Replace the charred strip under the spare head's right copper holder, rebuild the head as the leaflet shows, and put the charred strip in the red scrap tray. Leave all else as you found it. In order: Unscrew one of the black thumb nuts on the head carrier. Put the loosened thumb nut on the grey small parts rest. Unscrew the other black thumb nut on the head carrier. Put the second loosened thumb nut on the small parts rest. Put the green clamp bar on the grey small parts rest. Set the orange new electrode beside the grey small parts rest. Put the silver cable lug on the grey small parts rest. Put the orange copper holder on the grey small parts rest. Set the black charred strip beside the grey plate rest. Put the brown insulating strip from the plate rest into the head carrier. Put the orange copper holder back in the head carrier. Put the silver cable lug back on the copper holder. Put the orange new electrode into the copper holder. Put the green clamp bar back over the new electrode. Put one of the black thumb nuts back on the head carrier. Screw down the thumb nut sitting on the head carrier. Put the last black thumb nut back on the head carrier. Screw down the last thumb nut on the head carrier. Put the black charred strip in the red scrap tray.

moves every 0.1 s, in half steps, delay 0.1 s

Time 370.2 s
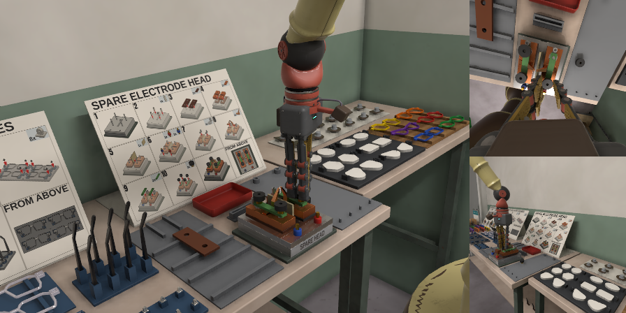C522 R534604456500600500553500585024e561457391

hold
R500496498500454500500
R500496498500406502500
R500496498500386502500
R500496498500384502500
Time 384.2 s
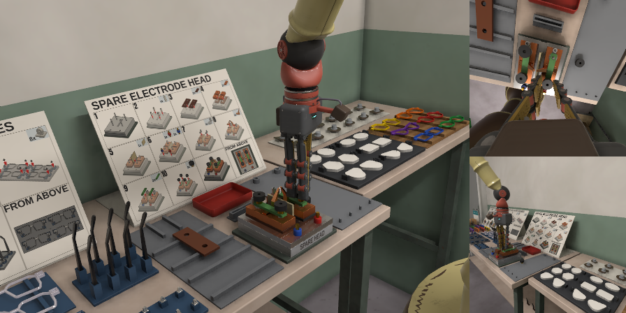C522 R534603456500600500553500585024e561457391

hold
hold
R502498499500454500500
R502496499500406502500
R502496499500386502500
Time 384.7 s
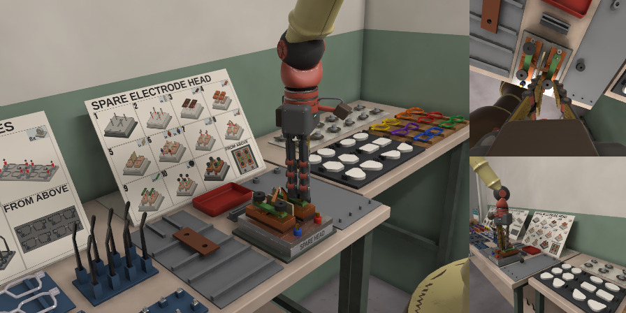C522 R534603456500600500532500595023e561457391

R502498499500386500500
R502496499500386500500
R502496499500384500500
R502496499500384500500
R502496499500386500500
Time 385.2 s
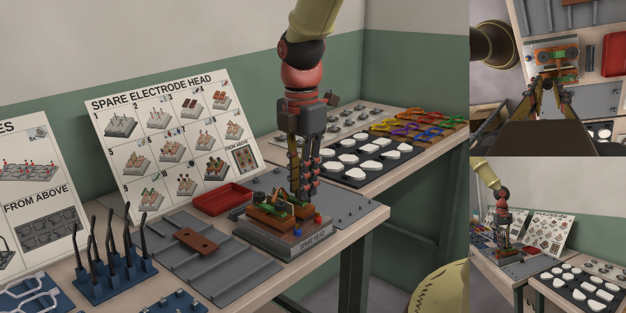C522 R533603456500600500432500573023e561457391

R502496499500386500500
R504498499500392500515
R504498499500432500509
R504498499500476500500
hold
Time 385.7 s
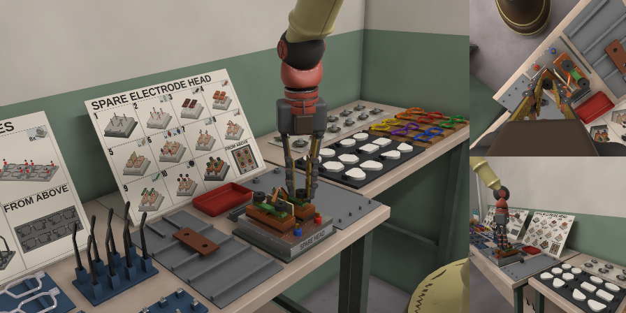C522 R533603456500600500400500498026e561457391

R502496499
hold
R500496498500508500500
R502496499500546500500
R502496499500588500500
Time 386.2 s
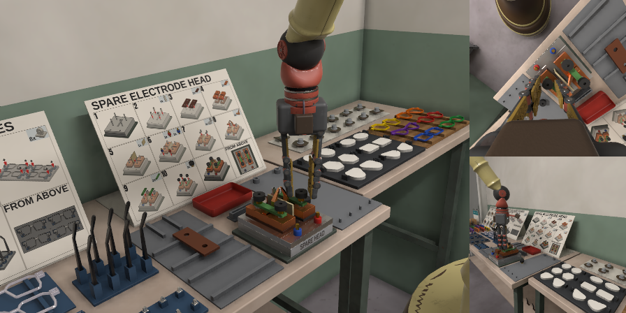C522 R533603456500600500400500505032e561457391

R502498499500608500500
R502498499500612500500
R502496500500612500500
R502496500500612500500
R504496499500610498500
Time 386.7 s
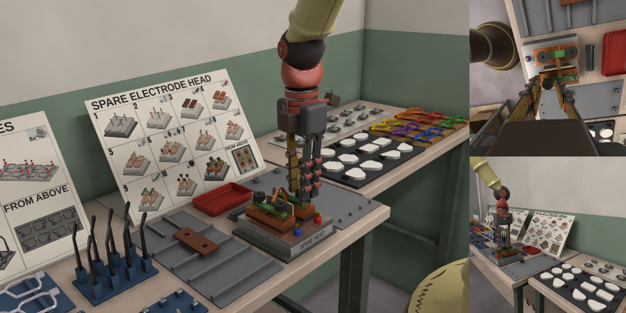C522 R533603456500600500450500587032e561457391

R504498499500610498500
R502496499500612500500
R502496499502606500483
R502496499502572500500
R502498499500534500500
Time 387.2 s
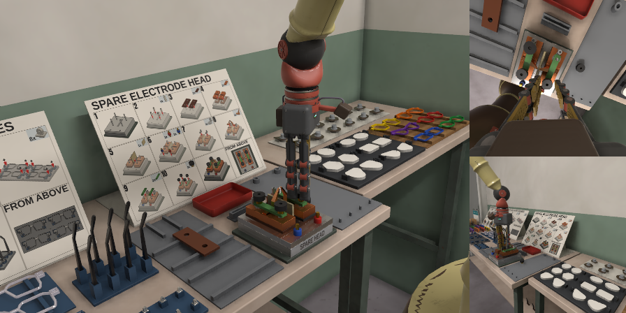C522 R534603456500600500545500589032e561457391

R502498499500512500500
hold
hold
R504496499
hold
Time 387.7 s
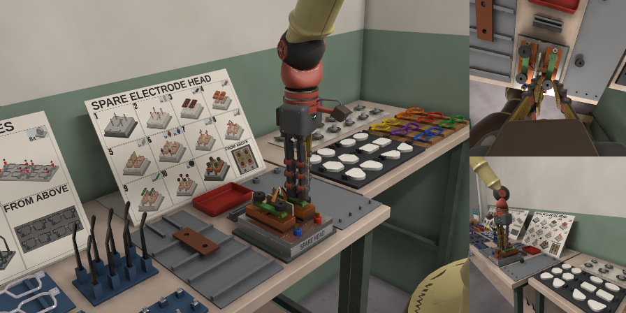C522 R534603456500600500553500584023e561457391

hold
R504496499500452500500
R502496499500404500490
R502496499500386500500
R502496499498384500500
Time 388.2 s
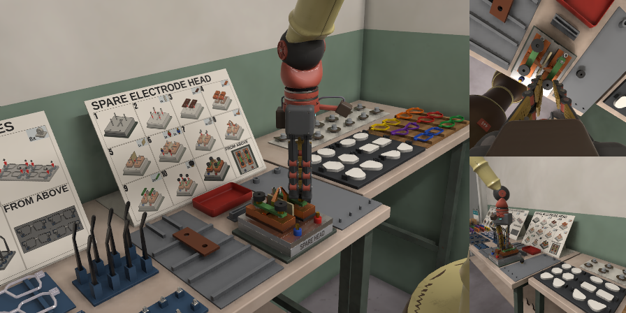C522 R533603456500600500511500599023e561457391

R504496499498384500500
R504496499500384500500
R504496499500384500500
R504496499500384500500
R502492499500386500500
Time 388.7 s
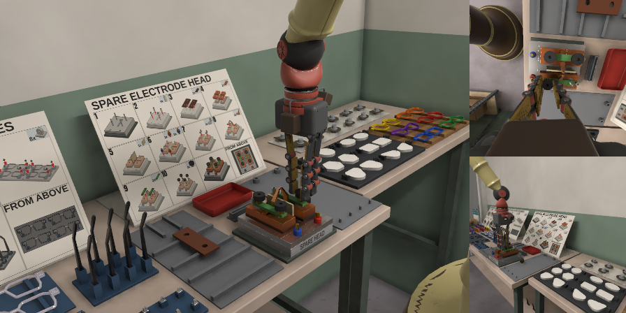C522 R533603456500600500418500557022e561457391

R502490499500394500500
R502490499500432500500
hold
R502496499500496500500
hold
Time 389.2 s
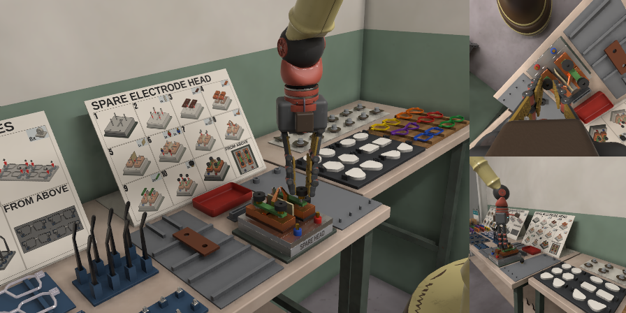C522 R534602456500600500400500498022e561456390

hold
R502488499
R502476499
R504464501
R508462502
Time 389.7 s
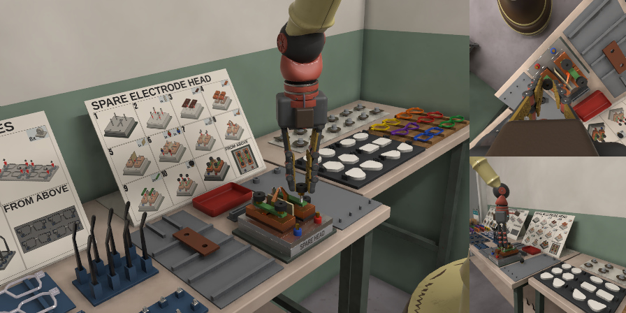C522 R533599456500600500400500498022e561455389

R525472517
R543490536
R559518550
R564544556
R553570542
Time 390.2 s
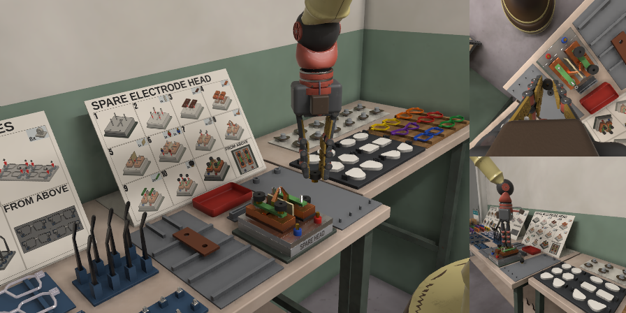C522 R543598465500600499400500498022e566455392

R536582528
R520574511
R508558502
R502540499
R501530496
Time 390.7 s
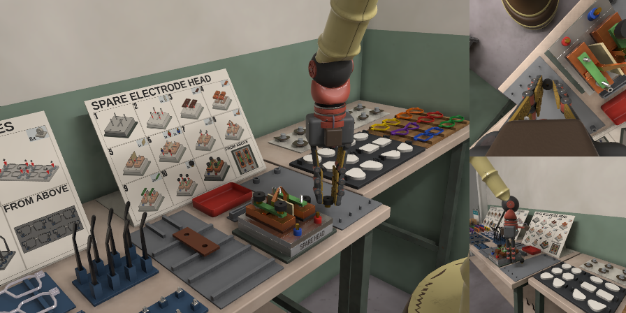C522 R550617471500600500400500498022e567467404

R501520496
R502512499
R502504499
hold
Re494506517
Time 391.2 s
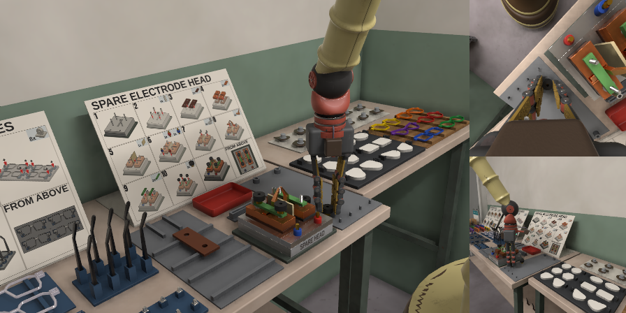C522 R550621471500600500400500498022e566470407

hold
hold
R502500499500500500514
R502498499500500500511
hold
hold
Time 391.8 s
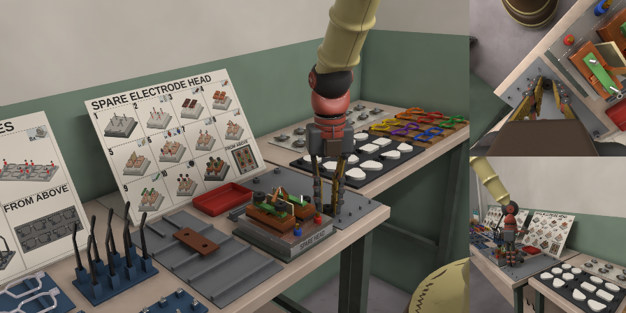C522 R550621471500600500400500498023e566470407

hold
hold
hold
R500496498
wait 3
R502486499
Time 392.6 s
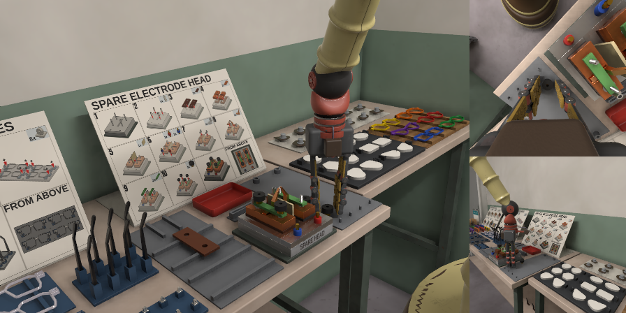C522 R550621470500600500400500498034e566470407

R502476499500502500488
R500464498500506500500
R501460496500514500500
R499454496500534500500
R496452493500556500500
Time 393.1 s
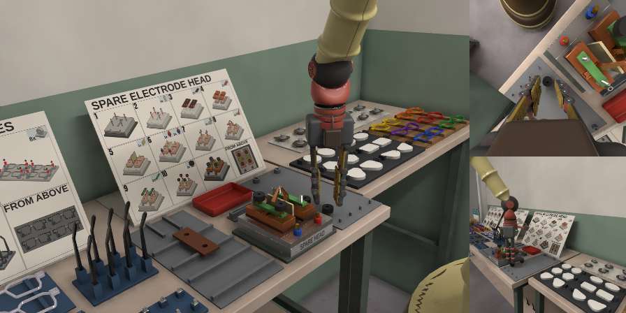C522 R550615470500600500400500504029e567466404

R493456494500574500500
R492464492500586500500
R492472492500590500500
R492474492500590500500
R492478490500592502500
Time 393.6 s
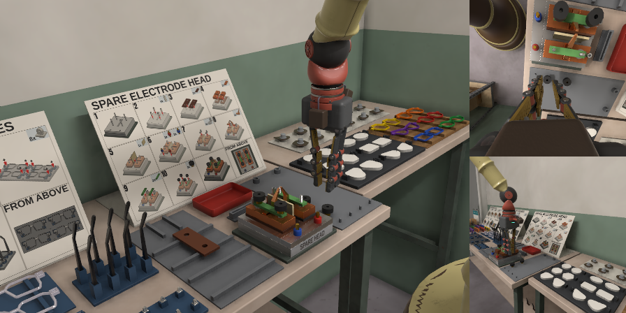C522 R548605469500600500425500566022e567460398

R493480488500592502500
R494482490500592500500
R494484492500592500500
R492486492498592500500
R492486492500592500500
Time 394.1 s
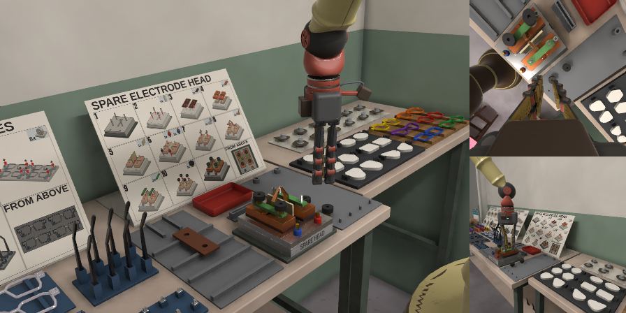C522 R545600466500600500502500600022e567457395

R492488492500594500500
R493488488500594500500
R492488490500592500500
R494490490500592500500
R494492490500592502500
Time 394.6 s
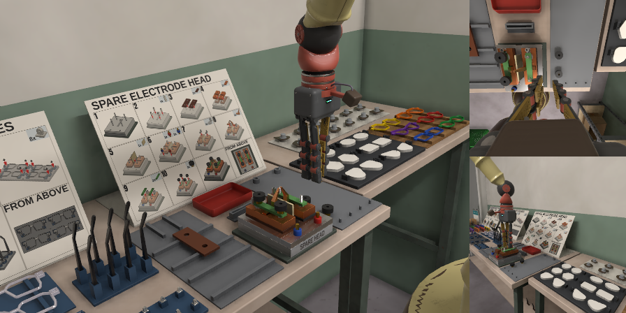C522 R542598464500600500578500563022e566455393

R494492490500592502500
R492492490500594500500
R492492490500594500500
R492492492500592500500
R494492492500592500500
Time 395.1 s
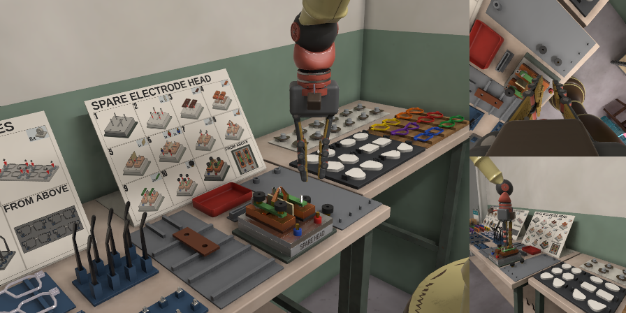C522 R540597462500600500598500481022e565454391

R494494492500594500500
R492496490502594500500
R492496490502592500500
R492496490500592500500
R492496490500592500500
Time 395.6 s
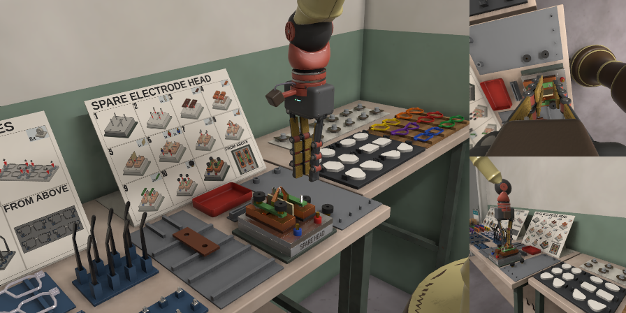C522 R537596460500600501549501413022e564453389

R494498490500594500500
R494498490500594500500
R494500490500592500500
R494500490502586500500
R494502492502578500500
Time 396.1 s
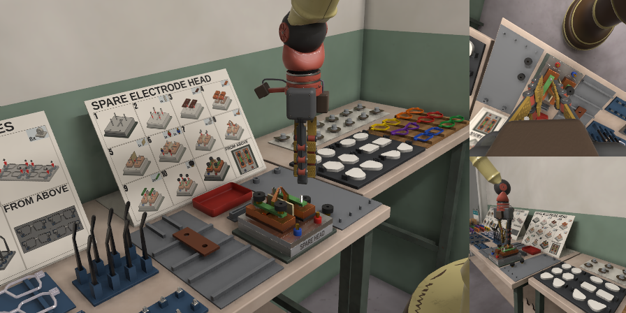C522 R535596458501600500465500406022e563453388

R496502493500558502500
R499504496500538502500
R500502498500518500500
R500498498500506500500
hold
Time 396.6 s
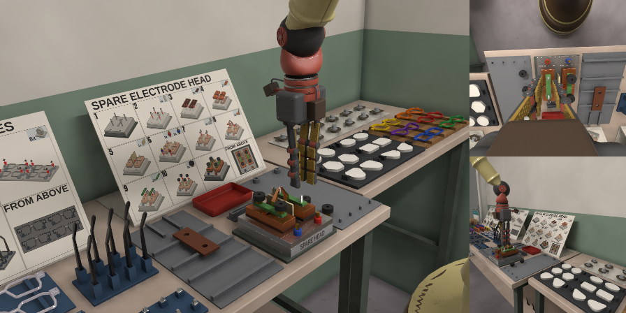C522 R533598457500600500426500433022e562454388

hold
hold
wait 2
R502506499
R502512499
R502516499
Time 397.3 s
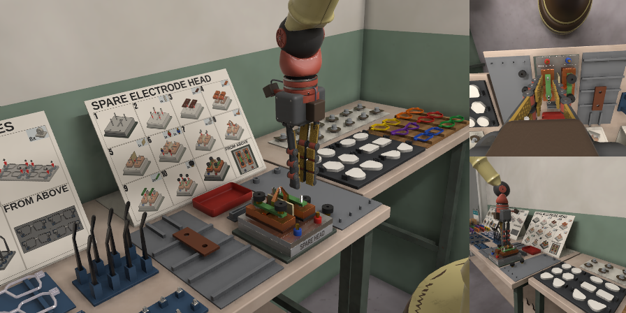C522 R533599456500600500426500433022e562454389

R502516499
R503524497
R502530499
R502528499
R502520499
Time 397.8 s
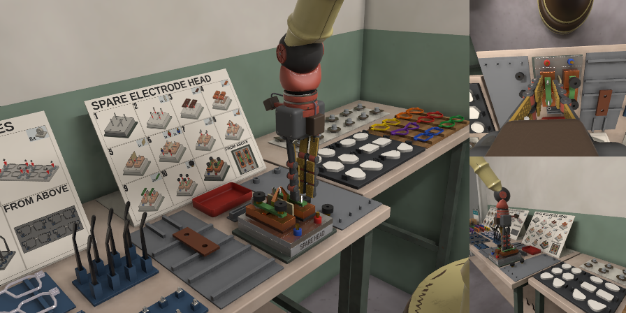C522 R533606457500600500426500433022e560458392

R502512499
R502508499
hold
hold
R502498499500500500485
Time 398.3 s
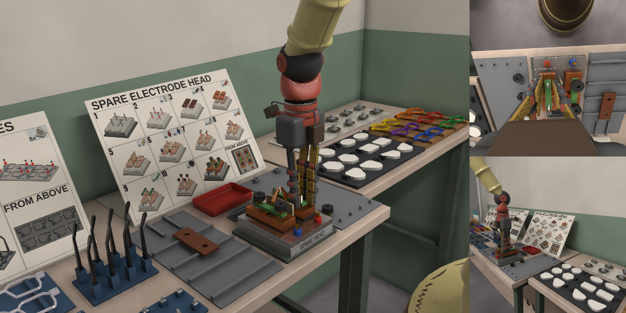C522 R533609457500600500426500433022e559460394

hold
hold
R502496499
hold
hold
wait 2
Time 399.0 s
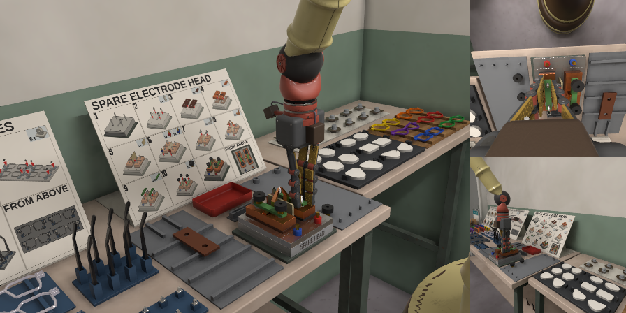C522 R533609457500600500426500433014e559460394

hold
hold
hold
hold
R502486499
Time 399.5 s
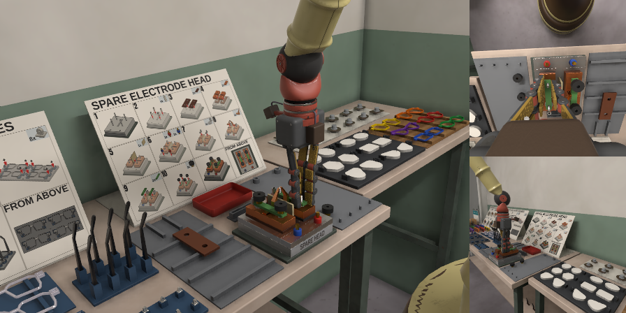C522 R533609457500600500426500433014e559460394

R502476499
R502464499
R506458501
R517456513
R532464527
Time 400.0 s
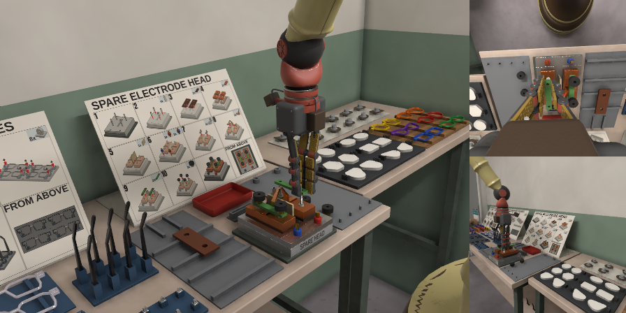C522 R534602457500600500426500433013e561456391

R556480549
R574500566
R581524570
R576542567
R561562553
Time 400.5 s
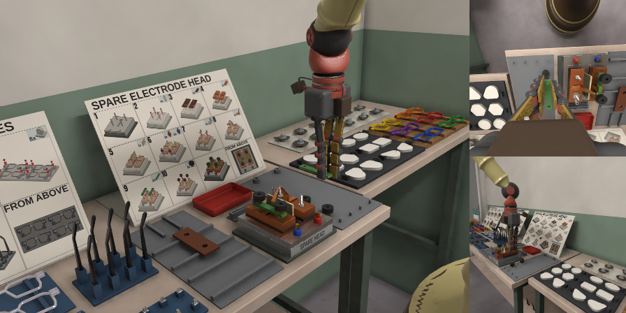C522 R551602472500600499426499433013e568459398

R544576538
R526574519
R511560505
R503542497
R499528496
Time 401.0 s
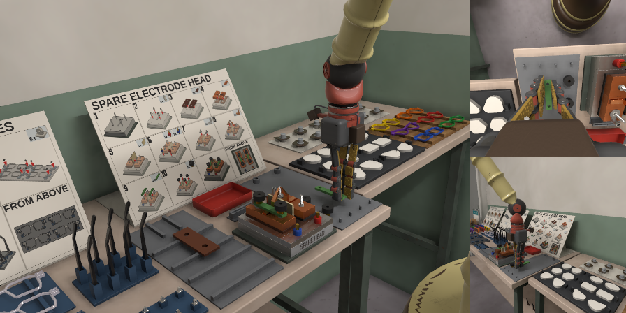C522 R559620480500600499426500433013e572472411

R499518498
R500514498
R500506498
hold
R500502498500500500500
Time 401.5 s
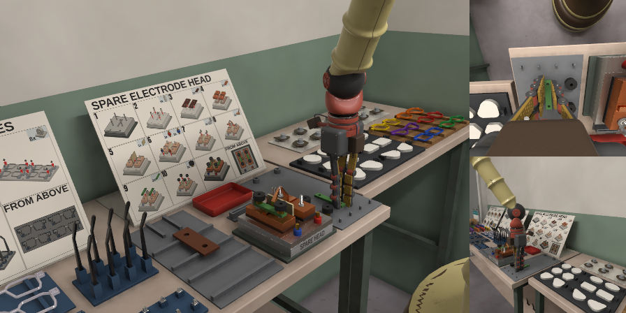C522 R559624480500600500426500433013e571475413

hold
R500502498500500500514
R500500498500500500508
R500498498
hold
R501498496
hold
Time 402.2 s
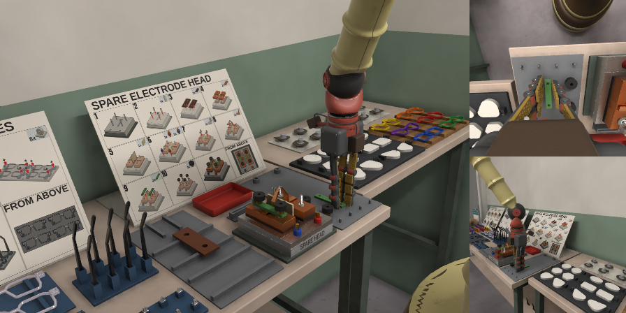C522 R559624480500600500426500433021e571475413

hold
hold
hold
R501488496
R501478496
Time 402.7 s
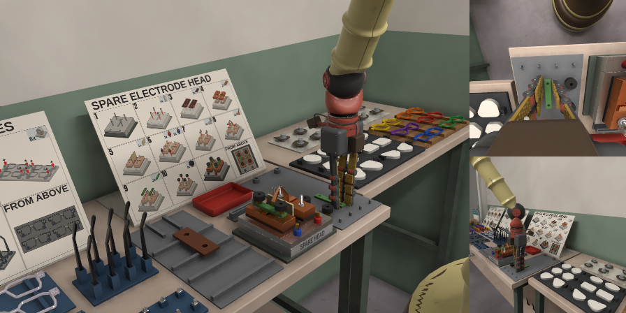C522 R559624480500600500426500433021e571475412

R500464498
R500456498500496500496
R497446497500480500500
R493440494500460500500
R488444491500438500500
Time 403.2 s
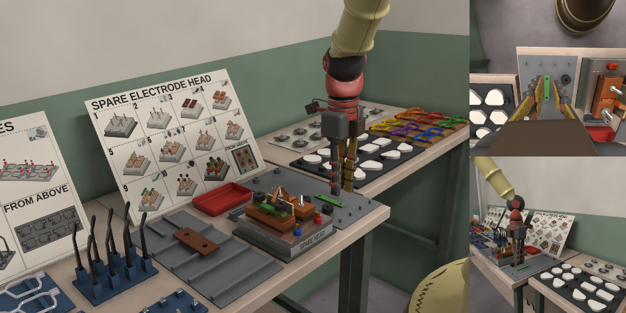C522 R558613479500600500433500426021e572469408

R483452487498422500500
R481462487498414500500
R481468487498410500500
R481474485500410500500
R481476487500410502500
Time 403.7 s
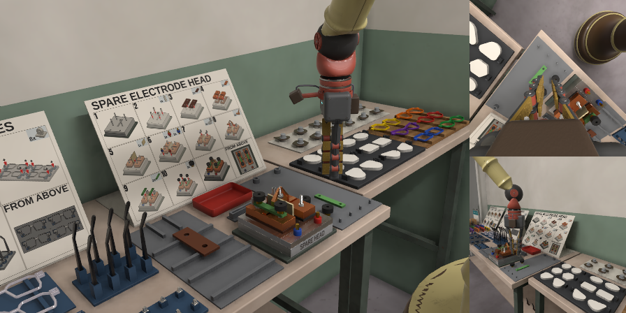C522 R553603476501600500503500400018e570462402

R481480485498408501500
R481480487498408500500
R481484487500408500500
R481484485500408502500
R481486485500408502500
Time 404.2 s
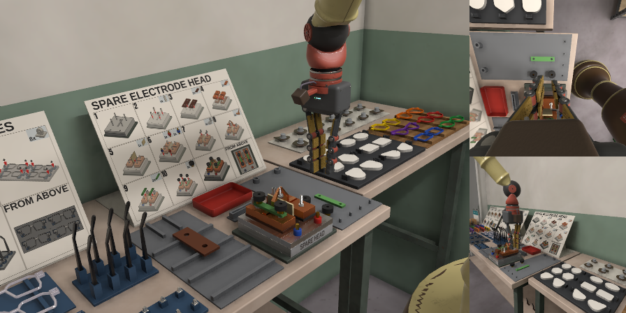C522 R547599473500600500578500437018e568459398

R481486487500408500500
R481490485500406500500
R481490485500406500500
R481492485498408500500
R481492485498408500500
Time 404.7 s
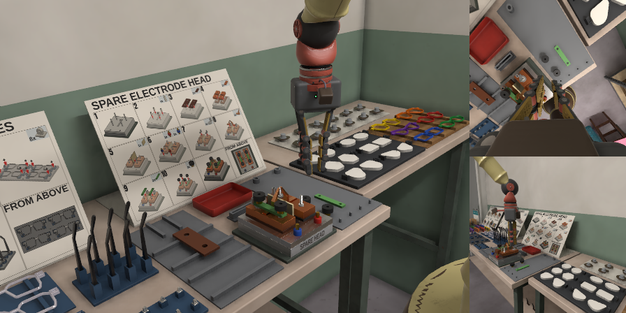C522 R542596469500600500598500519018e566457395

R483494487500408502500
R483494487500406502500
R481494485500406500500
R481494485500408500500
R481496487500408500500
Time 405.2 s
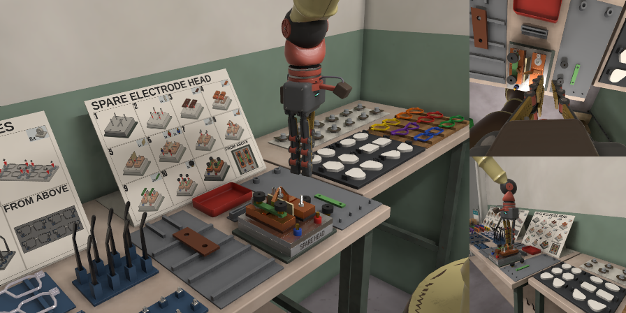C522 R536595466500600500549500587018e563456393

R481498487500408502500
R483498487500408502500
R483500485500408500500
R483502485500412500500
R485504488500422500500
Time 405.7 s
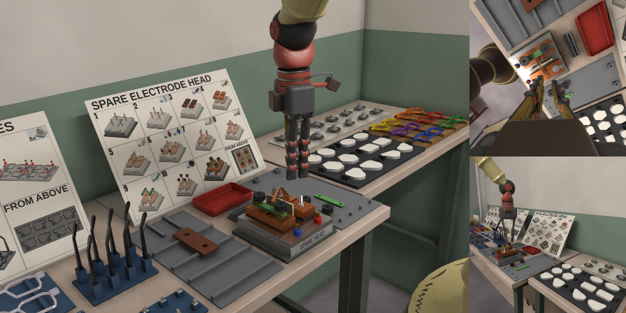C522 R530596462500600500465500594018e561456391

R490506491500444502500
R496508493500466502500
R499504496500484500500
R500498498500494500500
hold
